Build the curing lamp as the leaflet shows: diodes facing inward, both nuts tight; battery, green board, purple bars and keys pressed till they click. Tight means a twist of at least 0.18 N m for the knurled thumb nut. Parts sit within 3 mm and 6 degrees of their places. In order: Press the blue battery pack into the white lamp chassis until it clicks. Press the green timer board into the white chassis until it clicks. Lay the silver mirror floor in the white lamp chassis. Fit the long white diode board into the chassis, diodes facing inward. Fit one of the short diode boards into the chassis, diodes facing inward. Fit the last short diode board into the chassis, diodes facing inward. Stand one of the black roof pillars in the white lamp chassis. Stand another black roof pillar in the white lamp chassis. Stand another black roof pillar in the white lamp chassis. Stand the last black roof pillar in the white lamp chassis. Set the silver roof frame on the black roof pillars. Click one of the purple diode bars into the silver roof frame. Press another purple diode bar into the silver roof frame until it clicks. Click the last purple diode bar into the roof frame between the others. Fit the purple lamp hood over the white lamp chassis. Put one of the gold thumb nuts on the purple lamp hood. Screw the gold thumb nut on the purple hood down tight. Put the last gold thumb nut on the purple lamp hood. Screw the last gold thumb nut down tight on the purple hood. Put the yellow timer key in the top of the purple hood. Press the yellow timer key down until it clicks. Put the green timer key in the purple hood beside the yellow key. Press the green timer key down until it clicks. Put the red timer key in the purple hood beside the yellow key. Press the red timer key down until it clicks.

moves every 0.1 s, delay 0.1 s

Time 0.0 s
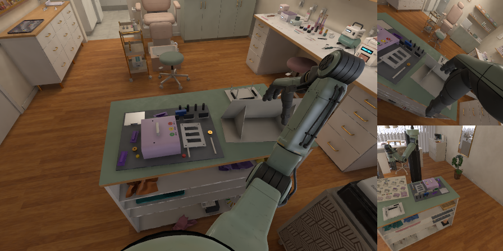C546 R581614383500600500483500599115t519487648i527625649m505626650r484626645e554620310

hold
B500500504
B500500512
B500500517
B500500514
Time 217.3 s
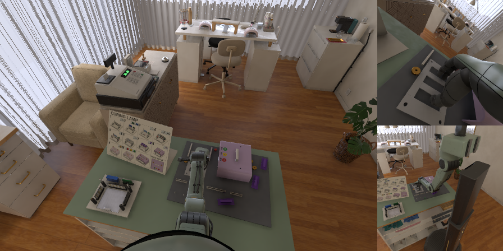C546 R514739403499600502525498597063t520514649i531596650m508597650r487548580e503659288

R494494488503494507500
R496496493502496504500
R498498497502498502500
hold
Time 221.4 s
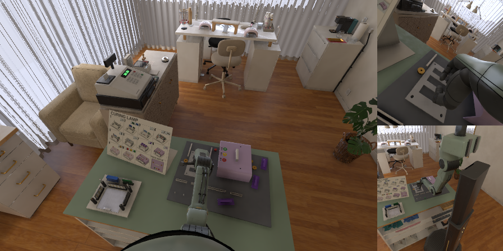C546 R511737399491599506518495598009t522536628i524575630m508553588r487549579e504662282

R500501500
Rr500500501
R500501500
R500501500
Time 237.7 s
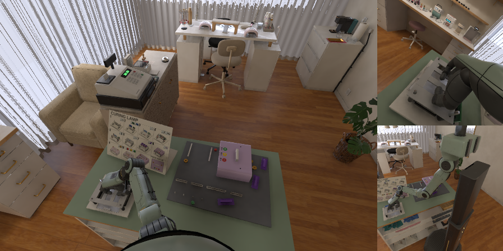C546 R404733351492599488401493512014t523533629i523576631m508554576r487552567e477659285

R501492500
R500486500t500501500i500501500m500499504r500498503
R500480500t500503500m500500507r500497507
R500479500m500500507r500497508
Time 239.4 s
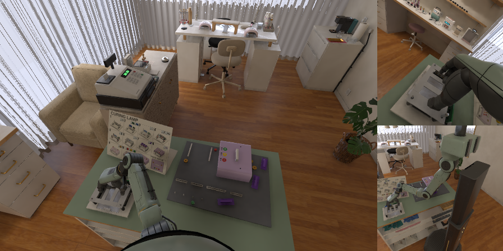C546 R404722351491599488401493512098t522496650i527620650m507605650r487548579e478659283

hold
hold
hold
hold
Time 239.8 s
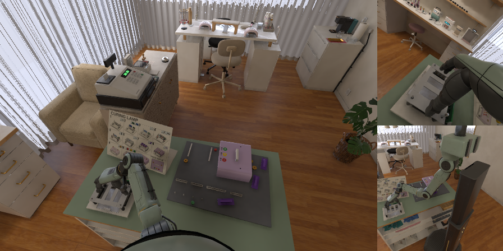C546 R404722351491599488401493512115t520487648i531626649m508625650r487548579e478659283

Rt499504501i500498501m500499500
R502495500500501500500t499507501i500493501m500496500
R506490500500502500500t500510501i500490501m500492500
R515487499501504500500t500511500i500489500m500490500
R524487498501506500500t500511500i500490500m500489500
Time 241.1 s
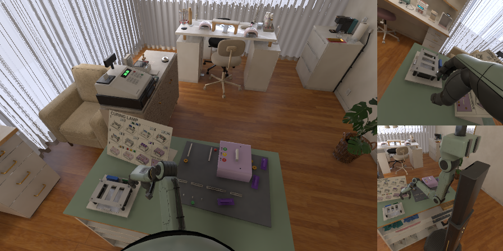C546 R449711350489599496416492553049t520522649i530589650m508590650r487548579e496669256

R554501498501515498500t500502500i500496500m500495500
R554502498501516498500t500499500i500499500m500499500
R554503498500516497500t500503499i500497499m500497499r500500499
R554503498500515497500t500501500i500499500m500499500r500500501
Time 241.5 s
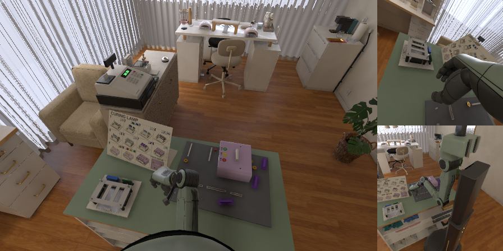C546 R473711349490599500430493572043t520525649i530587650m508586650r487548579e498670246

R554504499500515497500t500503500i500498500r500501500
R555505499500516497500t500506499i500497500m500497500r500501498
R555506498500516498500t500501500i500501500m500500501r500500501
R554507498500515498500t500499500i500501500m500501500r500499501
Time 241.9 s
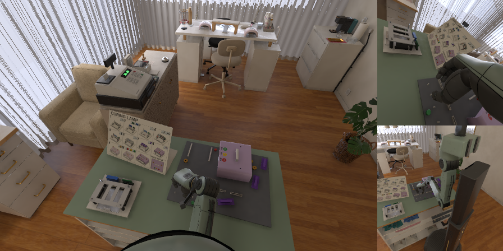C546 R497713348492600502449494586035t520530648i530584650m508584650r487549578e498670242

R554508498500515497500
R554509499500516497500
R553511499500516497500
R553513499500515497500
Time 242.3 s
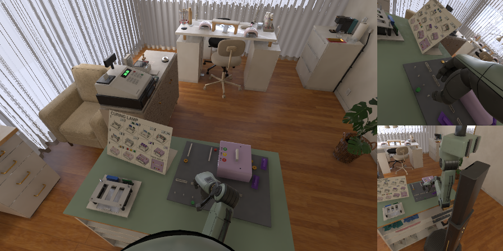C546 R520717347495600504470494595040t520527649i530585650m508586650r487548580e497670242

R552515499500515497500
R548517499500514497500
R541518499500512497500
R534519499499510498500
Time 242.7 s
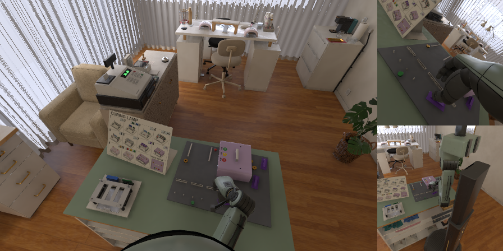C546 R541724347498600505490495599040t520527649i530585650m508586650r487548580e499670245

R525521499499507498500
R516521500500504498500
R508517500
R502512500500501499500
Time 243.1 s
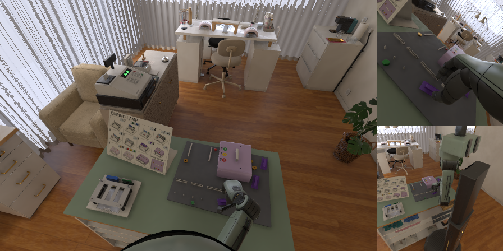C546 R549732347499600504497496600040t520527649i530585650m508586650r487548580e501670247

R500506500
hold
hold
R500506500t500503500i500497500m500497500
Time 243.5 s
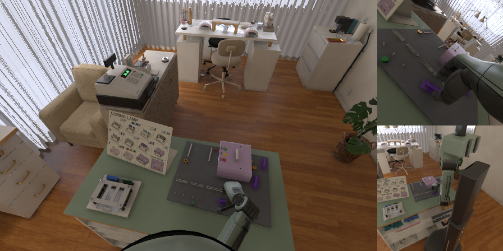C546 R549734347500600504498496600040t520527649i530585650m508586650r487548580e501670247

R500511501t500507500i500493500m500493500
R500512501t500510500i500490500m500490500
R500510500t500511500i500489500m500489500
R500508500t500510500m500489500
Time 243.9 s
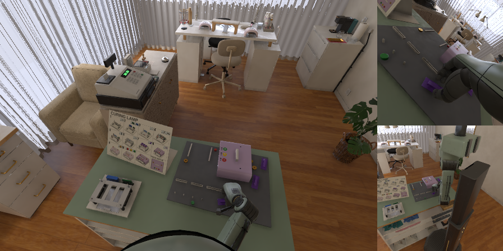C546 R549739347500600504498496600021t520536649i530576650m508576650r487548580e502670248

R500505500t500504499i500497499m500498499r500500499
R500503500t500499500i500499500m500499500r500501500
Ri500497500m500498500
Rt500506499i500497500m500496500r500500499
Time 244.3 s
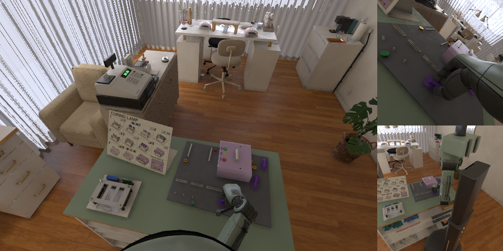C546 R549740347500600504498496600014t520539648i530572650m508572650r487549580e502670248

Rt501515496i499494498m499493498r500500496
Rt502522493i499491497m499491496
Rm499491495r500500496
Ri499491497m500490496r500500497
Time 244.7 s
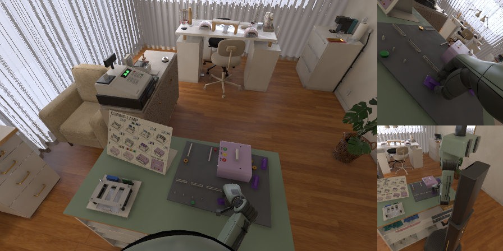C546 R549740347500600504498496600007t520543648i531569650m508569649r487549576e502670248

Rt502517494r500500497
R499498500t502516494m500491496r500500497
R499495500t501515495i498493497m499492496r500501497
R500492500t501514496m499493497r500501497
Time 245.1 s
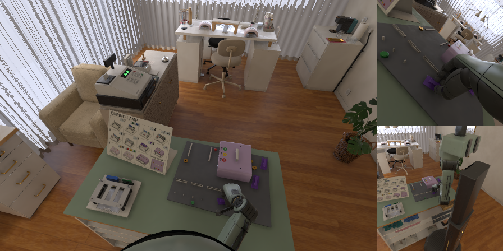C546 R549739347500600504498496600007t520543648i531569649m509569649r487549572e502670248

R500491499t501513496i499494498m499494497r500501497
R500494499r500501497
hold
Rt501512496i499494498r500501498
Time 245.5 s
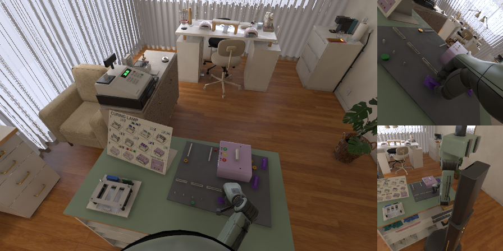C546 R549737347500600504498496600007t520543648i531569649m508569649r487551568e501670247

Rr500501499
Rt500511496i499495498
Rm500495498
R500499500
R499494501t501513496i499494498m499494497
R495488501500499500500t501515496i499493498m499493497
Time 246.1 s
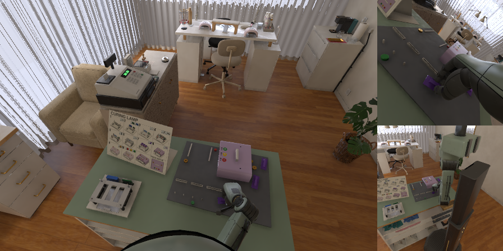C546 R549736347500600504498496600008t520543648i530569649m509569649r487551567e501670247

R487483500500497500500t501515495
R479479501500495500500m500492497
R467478502500492500500m500493497
R458479502499489500500t501513496i499494498
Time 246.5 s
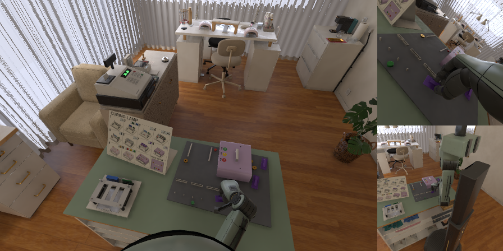C546 R542728347500600505492495600007t520543648i531569650m508569650r487551567e499670244

R451481503499488500500t500511496m499494497
R446483503500487501500t500511497
R444486503500486501500t500510497i499495498
R444487503499486501500
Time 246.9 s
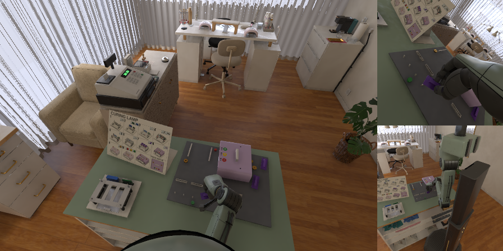C546 R519720348500600504474496596008t520543648i531569650m508569649r487551567e497670240

R443489503499486501500m500495498
R443491503500486501500
R443492504500486501500t501512497
R443492504500485501500
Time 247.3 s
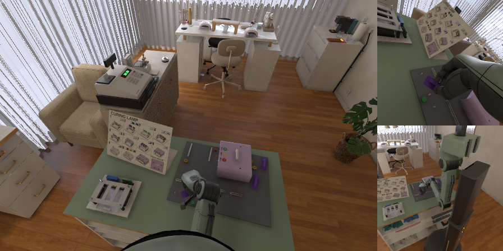C546 R494715349501600503454498589008t520543648i530569649m508569649r487551567e497670240

R443493504500486501500
R442494503500486501500
R442495503500486501500t500509497
R442496504500486501500t500508497i499496499
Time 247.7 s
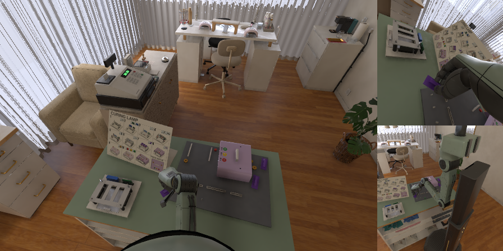C546 R469713351501600502436499577008t520543649i530569649m508569650r487551567e498670246

R442496504500485500500t500507497m500496498
R442497504499485500500t500507498i500497499
R442497504499486501500t500509498i500496499m500495498
R442498504500486501500t500512496i499495498m499494497
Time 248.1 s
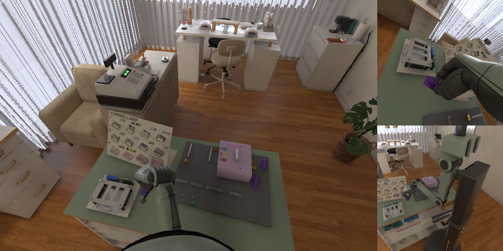C546 R444711352502600502421500561008t520542648i530569649m508569649r487551567e493669257

R442499504500486501500
R442499504500486501500t500511496
R442500504500486501500t501510497m500495498
R443501504501486501500t501513496i499494498m500494497
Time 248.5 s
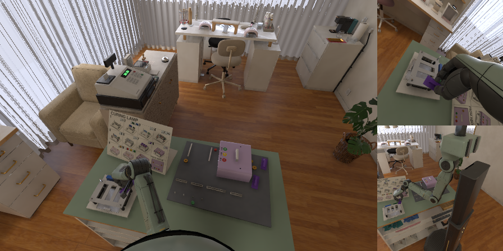C546 R418711353502600502410501543008t519543648i530569649m508569649r487551567e484665270

R445504503501486501500t501515495i499493498m500493497
R448506503500487500500
R457508503500490500500
R466511503501492501500t501514496
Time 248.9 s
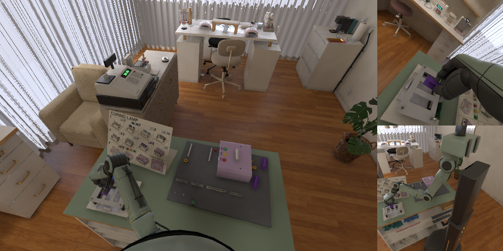C546 R395713354503600502403502524007t520543648i530569649m508569649r487551567e472659281

R480516501
R492520501500498501500
R499518500t501512496i500495498m499494497
R500513501t500511497m499494498
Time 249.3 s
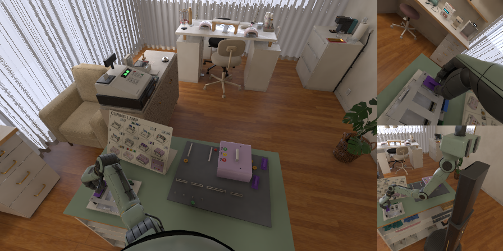C546 R387721355502600502402502518007t520543648i530569650m508569649r487551567e468656284

Rt500510497i500496499m499495498
Ri499496499
R500500500t500509497
Rm500495498
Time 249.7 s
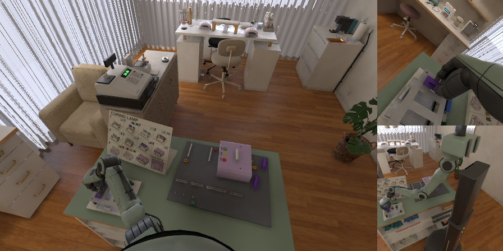C546 R387723355502600502402501518008t519543648i531569650m508569650r487551567e468656284

Rt500508498i499496499
Rm500496498
hold
R501501500499501501500i500497499
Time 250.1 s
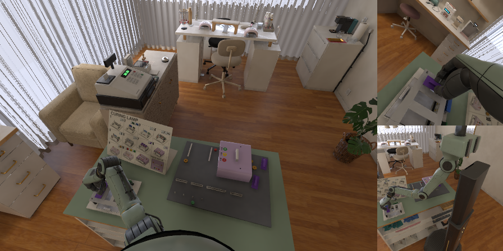C546 R387723355502600502402501518008t519542649i530569650m508569650r487551567e468656284

Rt500507498
R501502500t500506498i500498499m500497499
R500503500
R500503500t500505498r500500501
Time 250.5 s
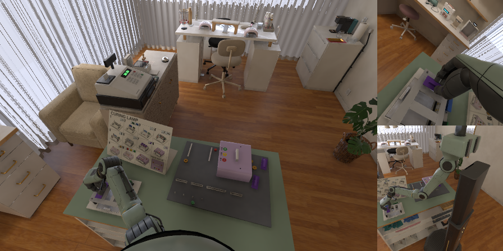C546 R388724355501600501402501519008t519542649i531569650m508569650r487551567e468656284

R500503500t500506498
R500504500t500508498i499497499m500496498
R500504500499500500500t501510497i499496498m499494497
R500504500t501511496i499495498r500500499
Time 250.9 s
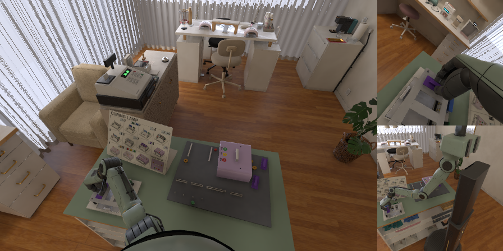C546 R387726355501600501402501519008t519542648i530569649m508569649r487551568e468656285

R500505499t501512497
R501505499t501514496i499494499m500493498
Rt501517495i499493498m500492497
R500503500
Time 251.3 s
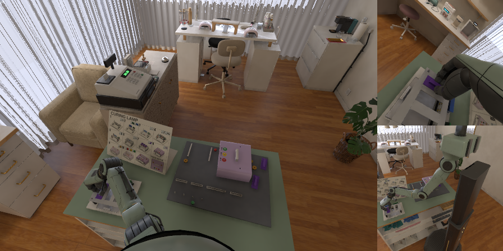C546 R387726355501600501402500519007t519543648i530569649m508569650r487551567e467656285

R500501500t501515495i499495498m499493496
Rt501512496m499495497
Rt501510497i500497499m500495498
hold
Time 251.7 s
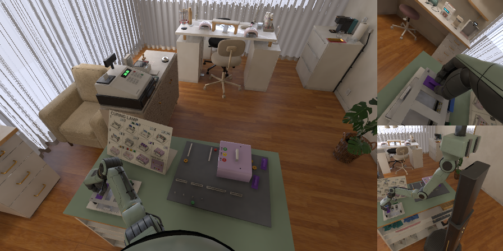C546 R387726355501600501402501519007t519543648i530569649m508569649r487551567e468656285

Rm500495498
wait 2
Rt500505499i500498500m500498499
Rt500501500i499500500m501500500
R500500500t500499500i500501500m500501500
hold
Rt500499500i500501500m500501500
Rt500499500i500502500m500502500
Rt500495500i500506500m500505500r500500501
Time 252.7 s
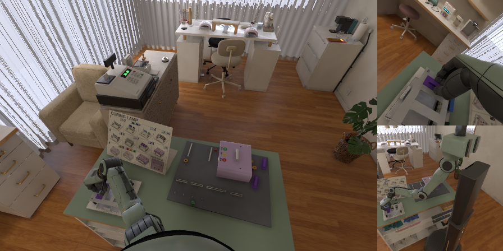C546 R387726355501600501402501519012t520540649i530571650m509571650r487551567e468656285

Ri500507500m500505500r500498506
Ri500507500
Rt500499500i500503500r500499506
Ri500500501r500499507
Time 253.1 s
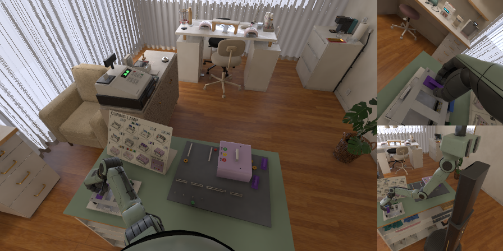C546 R387726355501600501402501519022t520536649i530578649m509575650r487549573e468656285

Ri500498500m499501500r500499506
hold
R500499500r500500502
R500496500
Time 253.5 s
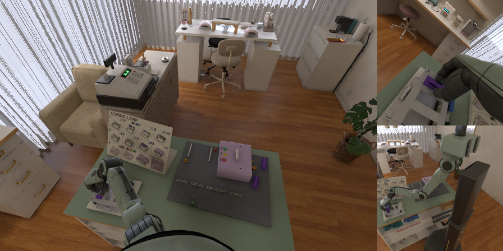C546 R387726355501600501402501519021t520536649i530576650m508576650r487548579e468656285

R501493499
R501491499
R500491500
R499493501
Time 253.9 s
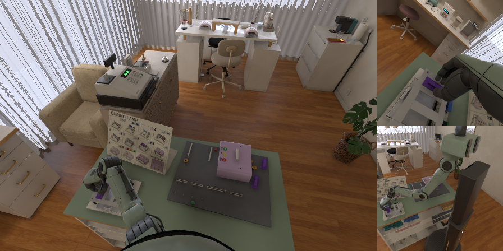C546 R388722354501600501402501519021t520536649i530576649m508576650r487549580e468656284

hold
hold
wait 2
Rt500499500i500503501m500499500
Rt499489502i499515503m500493495
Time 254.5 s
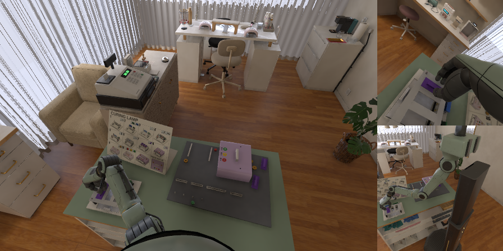C546 R387722355501600501402501519021t520536649i530576650m508576650r487549580e468656284

Rt499471503i495532503m499478473
Rt500462501i491541499m499479455
Rt501462496i493533496m501487452
Ri494519495m501498469
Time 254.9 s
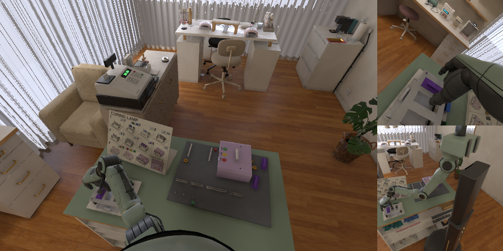C546 R387722355501600501402501519067t519499651i523618651m507553606r487549580e468656284

Rm501500485
Rt500495499m500499494
hold
hold
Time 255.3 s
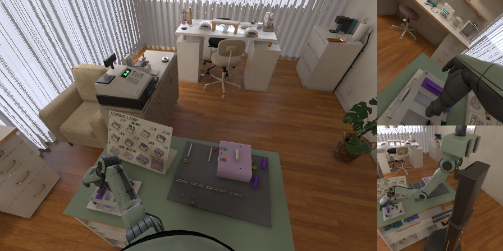C546 R387722355501600501402501519084t519486647i520625648m508553590r487549580e468656284

Rm500500499
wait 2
R504496500500501500500t500503501i499491502
R510491501500502500500t500506501i499487502
R519489502500505500500t500509501i500485501
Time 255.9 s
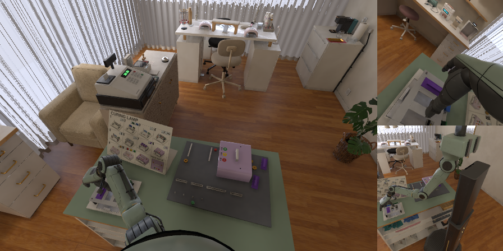C546 R389721355501600501402501520080t519488648i520621649m508553590r487549580e470657283

R528490502500507500500t500510500i500488500
R538491503500509500500t500510500i500495500
R546491504500512500500t500511500i500496500
R551492505500513500500t500506500i500497500
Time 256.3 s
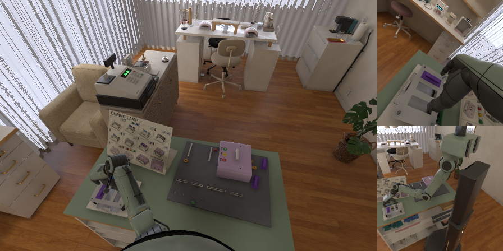C546 R403716356500600501405500532061t520500649i519607650m508553590r487549580e479662276

R555493505500514500500t500506500
R557495505499514499500i500496500
R557496505499514499500t500509500i500490500m500500498r500500498
R556496506500514499500t500501500i500499500m501500500r500499500
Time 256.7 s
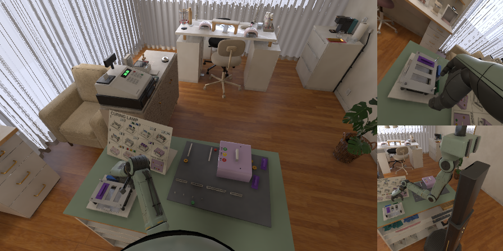C546 R427713359500600501414499551052t520507649i520603650m508553590r487549580e489667267

R556497506500515499500i500503500r500500501
R557498505500515499500t500497500m500500501r500500501
R557498505500514499500
R557499506499514499500
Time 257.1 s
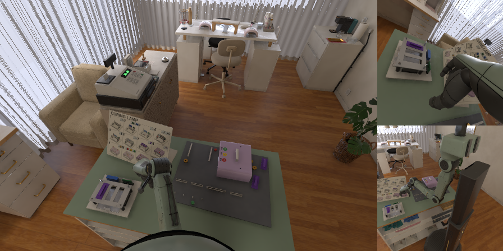C546 R452711361500600501427499569051t520508649i520604650m508553589r487548580e495668259

R557499506499515499500
R558499505500515499500
R558500505500514499500
R557500506500514499500
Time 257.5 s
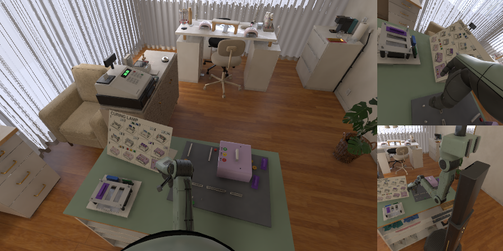C546 R477710363499600501444499583051t520508649i520604650m508553589r487548580e498669256

R557501506500515499500
R557501506500515499500
R557501506500515499500
R558500506500515499500
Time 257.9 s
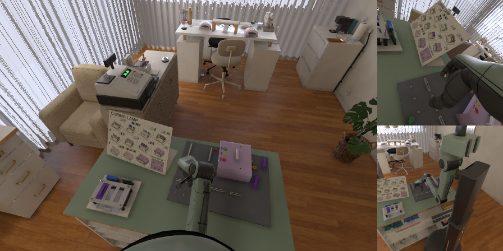C546 R502711366499600501464499593051t520508649i520604650m508553589r487548580e501669256

R558500505500515499500
R557500506500514499500
R557501506500514499500
R558500506500515499500
